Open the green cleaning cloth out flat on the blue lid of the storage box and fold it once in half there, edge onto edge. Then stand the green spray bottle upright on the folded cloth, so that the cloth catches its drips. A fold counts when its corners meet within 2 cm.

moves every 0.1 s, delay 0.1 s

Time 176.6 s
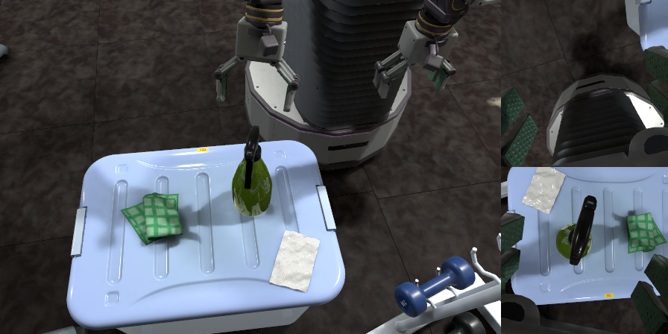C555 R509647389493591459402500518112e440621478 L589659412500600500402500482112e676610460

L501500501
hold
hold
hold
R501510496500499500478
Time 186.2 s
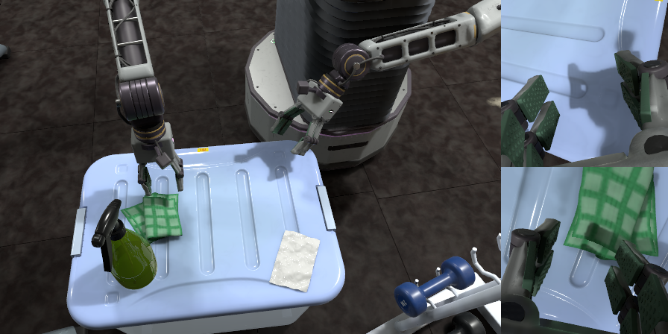C555 R457706383505598483402502482060e435623489 L530705413443571459441500581070e657638462

hold
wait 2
L500498501
L500497501
hold
hold
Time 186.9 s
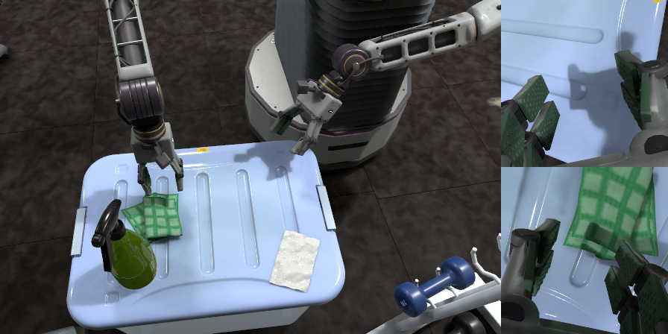C555 R457705383505598483402502482060e435623489 L530704413442571459442500581070e657638462

hold
R506507494499500500484
R511516487498500500467
R512520485497500500500 L501499500
R510517487
R506515492498500500500
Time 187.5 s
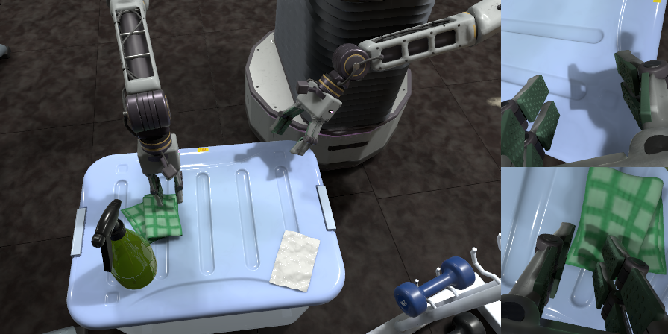C555 R460711379505598482402502482032e438630486 L530704413443571459442500581070e657638462

R503513497
R501512500
R501510501
R500506501
hold
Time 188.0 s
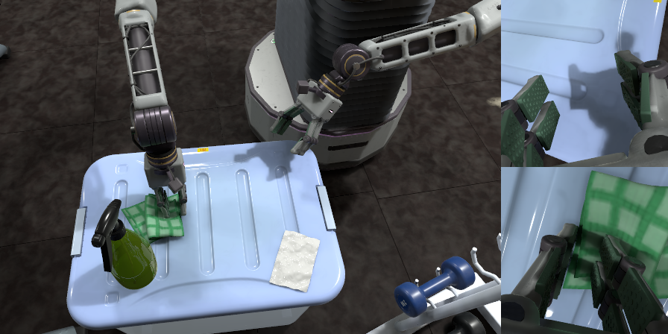C555 R462719376505598480402502482027e442635484 L530704413442571459442500581070e657638462

R501504502
hold
R501504502500499499493
R500504502
R498503501500500499490
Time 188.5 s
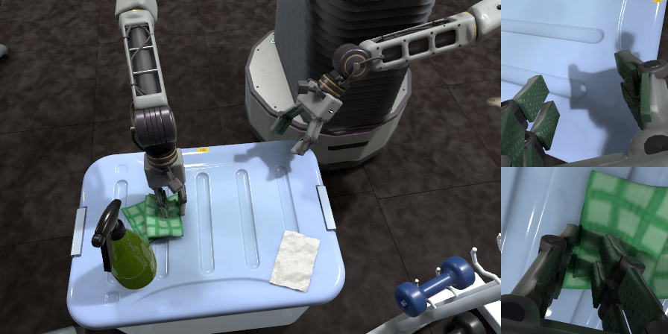C555 R462719376505598480402501481026e442635483 L530704413442571459442500581070e657638462

R498503501500500499493
R498503501500500499492
R496503501500500500494
R495501501
R496500501
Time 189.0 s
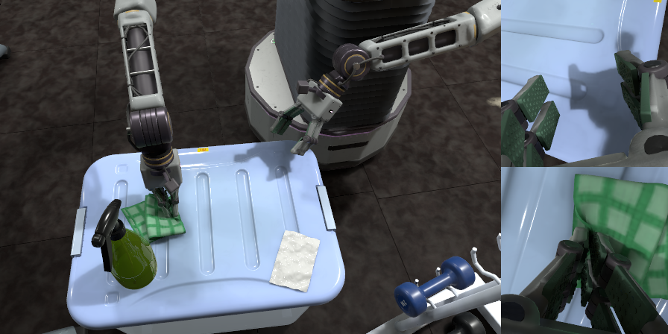C555 R460719375505598480402501481006e442635483 L530704413442571459442500581070e657638462

R498500501
R500499501
hold
hold
R507501503 L504498501500497500497
R515503506 L507498502499494500493
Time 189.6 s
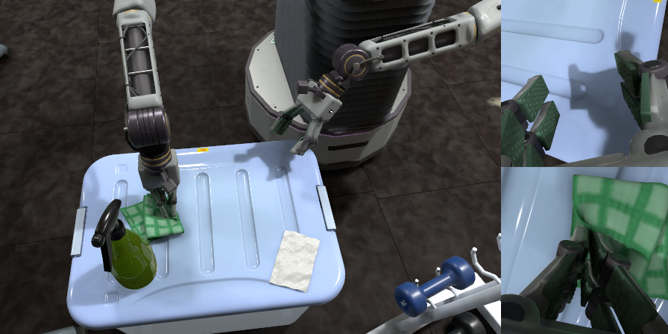C555 R460719375505598480402501481005e442635483 L530704413443571459441500581070e657638462

R524503508e501501499 L507499503499494501500
R530503510 L507499502499494501497
R532503510 L508499501500494500500
R533503511 L507499502500494500496
R533503511 L507499502499493501500
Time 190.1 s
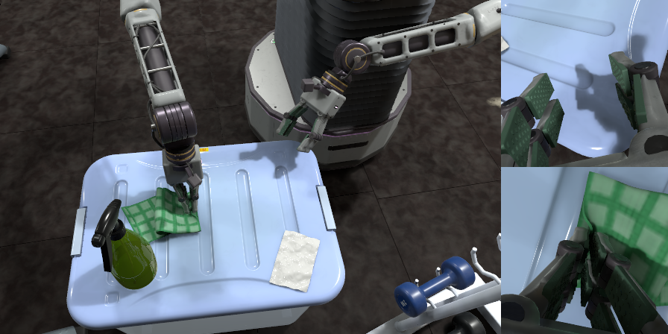C555 R473719379505598479402501481005e441635484 L535704414448570451432500573058e660642465

R533503511 L508498502499493501497
R533503510 L508498501499494500500
R532500509 L508499501499494500496
R537501511 L507499502500494501500
R540501512 L508498502500494501497
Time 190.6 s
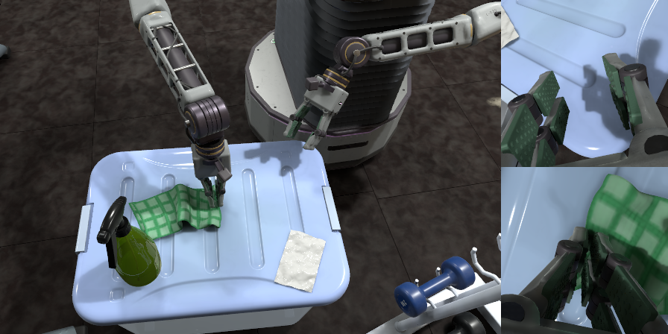C555 R488720383504598479402500481006e443638484 L538704415453569445424500565048e662646468

R538501511501500498500 L508499502499494500500
R537501511501500498490 L507499502499494500497e500503502
R537501511 L507498502499494500500
R537501511 L508498502499493500496
R536501511 L508499502500493501500
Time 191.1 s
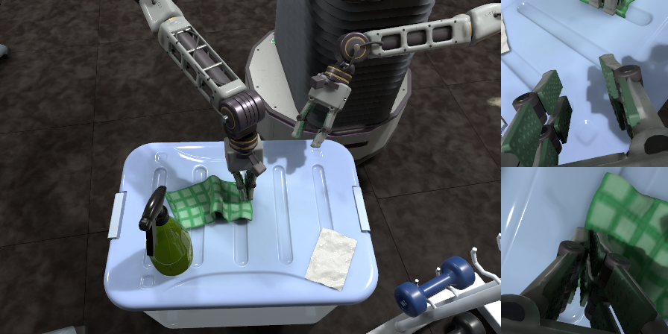C555 R506719388504598480402500481004e447643482 L543704416460568439417501555040e663649470

R532498511 L507499502500494501500
R520488507502494499500 L505499501499494500500
R507475502503489500500 L502499500499493500500
R497468499503488501500 L499500500499493500500
R492470499503487502500 L495501499499493500500
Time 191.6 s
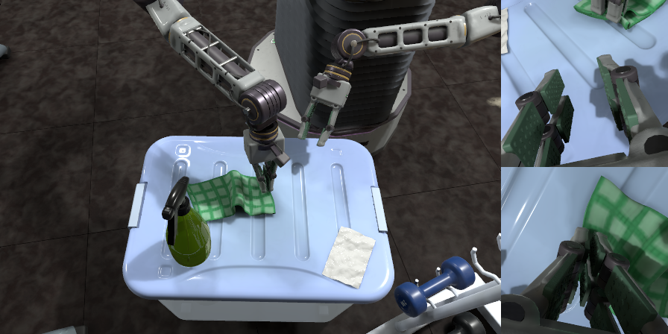C555 R516713391506598483404501471004e450645479 L546705416468567434410500544038e662652472

R489474498504486503500 L488502496500494501500
R485478498504486503500 L482503493500495501500e475503497
R482484498504485503500 L474504491e468501495
R479488498504484503500 L468506489e464501496
R477490498505483503500 L466507489e462501497
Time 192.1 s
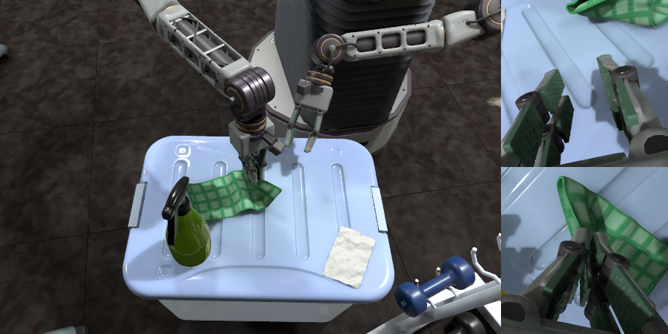C555 R508702389505600491416499446004e447638477 L535707412473567431407500536038e650655472

R477490497504483503500 L469505490e464500499
R477492497504483503500 L481502494e478499500
R478492498504485503500
R487494499502491502500
L501499501
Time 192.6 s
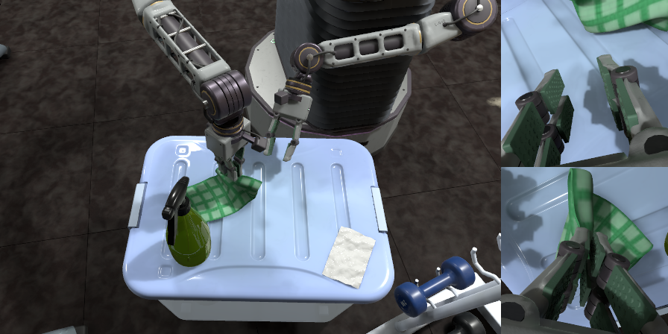C555 R495698388501600500435501424004e445634476 L524710408473567431407500536038e636655471

R500498501500499501500
hold
hold
hold
R510502500498508499500 L520494506501504499503
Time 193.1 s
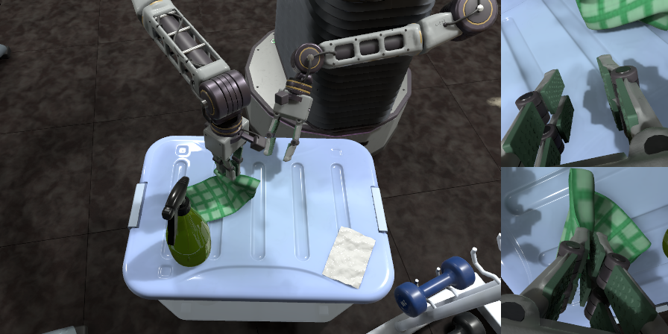C555 R495698388500600500437500423004e445633476 L524710408473567431407500536038e636655471

R518506501496515498500 L539491512502509498507
R522506502496517498500 L547490513502510498500e557489497
R521506501496518497500e504507500 L546490513502510498504e555484499
R520507501495518497500 L546491512503511498500e553483503
R521507502495518498500 L545491512503510498506e551481506
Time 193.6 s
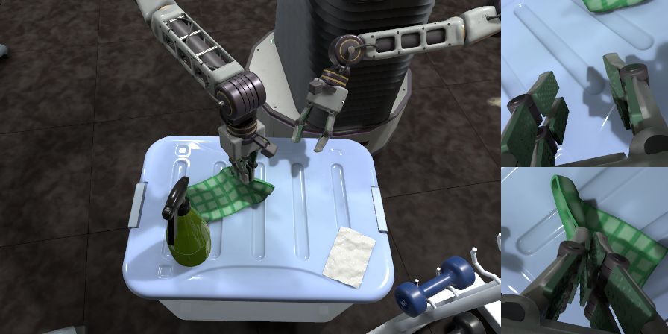C555 R504702388503600493417499444004e446636476 L545706414464570438414501551049e660651471

R522508503496518498500 L544494511503510498500e547480508
R522509503496517497500 L543497510503510498507e544479510
R523511504495517497500 L541500508503509498500e540479511
R523513505495518498500 L540502507502509498508e536479512
R526513507496517498500 L540503506502509499500e533478513
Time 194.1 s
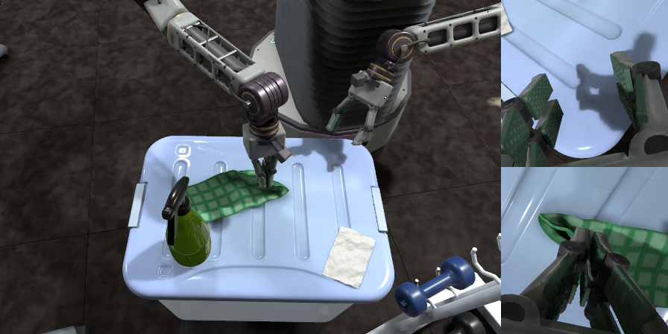C555 R517708389504599484403500475004e450642476 L568705420456575449425501566065e686640476

R528511509497515498500 L537503505503508499500
R531508510498509499500 L523501503502505499500
R533506511
R535505512
R535504512
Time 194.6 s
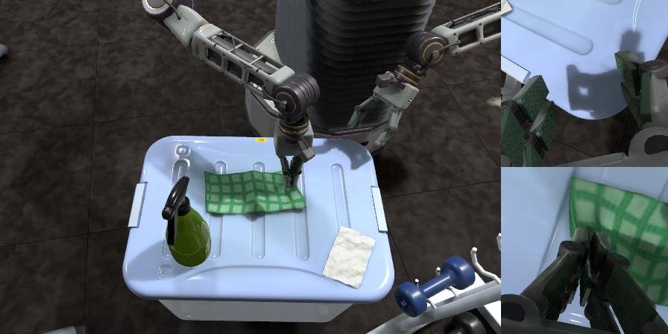C555 R534714394503598480400501493004e457651475 L581706421453576456431500573070e698632481

R532504511
R528505509
R521507506
R514508503500500500511
R510505502
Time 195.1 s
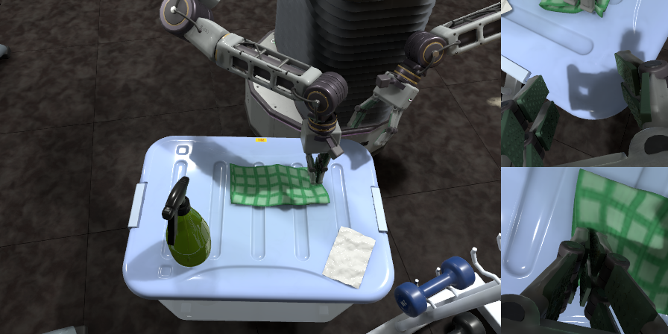C555 R549718399503598480400501492004e467658473 L581706421453577456431500573070e698632481

R509502502499500499527
R509501502
R508502502500500500500
hold
R502502501
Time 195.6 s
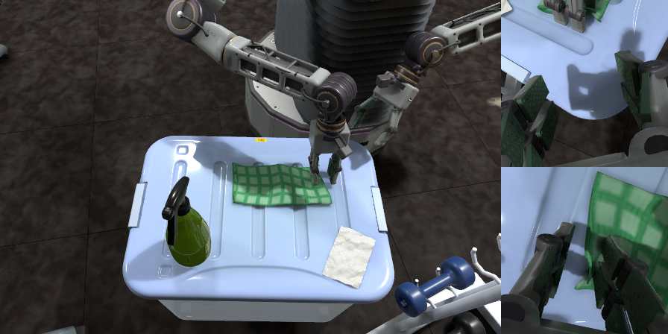C555 R553718399503598479400502493032e470660471 L581706421453576456431500573070e698632480

hold
hold
R500497501
R499494501
R494494500500499496500
R490496499500499493500
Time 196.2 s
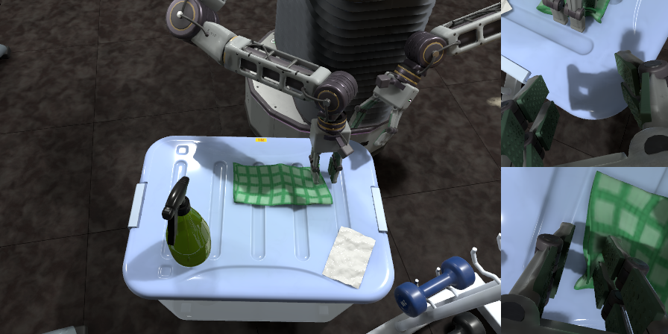C555 R553717399504598480400502492032e470660471 L581706421453577456431500573070e698632481

R492502500500499494500
R497507501
R500505500
hold
hold
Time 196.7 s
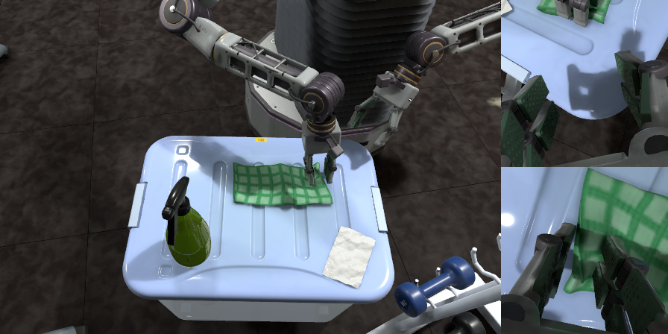C555 R551718399510597480401509491032e466659474 L581706421453576456431500573070e698632481

R500503501500500500500
R500503501500500499496
R499501501500499494500e492497503
R498500501500498489493
R496500501501497488500
